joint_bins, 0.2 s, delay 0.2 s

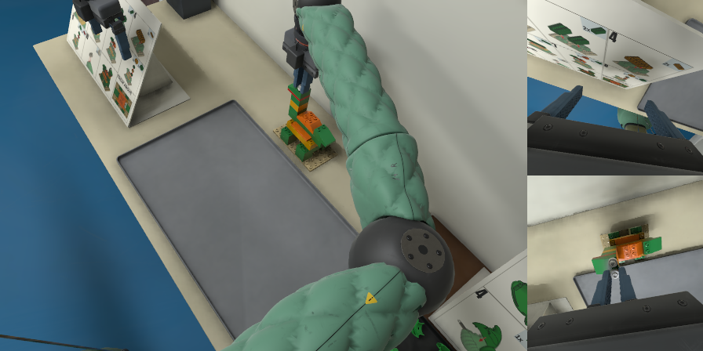R joints 85 11 -84 68 -97 92 -115, 923 91 967, 0 0 -100, -15 -99 0, 15. L joints 67 73 -63 114 85 -97 40, 671 466 996, 0 0 -100, 0 -100 0, 110. Torso joints 665. Camera 383 -284 1594, 41 35 -84, 71 -70 5

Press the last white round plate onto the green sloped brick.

128 128 128 128 128 128 128 0 128 128 128 128 128 128 128 255 128
